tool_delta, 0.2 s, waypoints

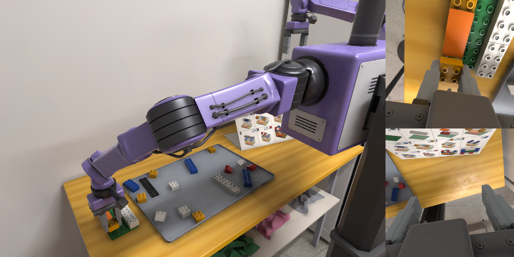R 470 165 1189, 0 100 0, 88 0 47, 94. L -259 586 560, 0 100 0, 79 0 62, 31. Base. Camera 640, -1 43 90, 100 2 0

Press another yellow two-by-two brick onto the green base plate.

R500501500500500500500 L500500500500500500469
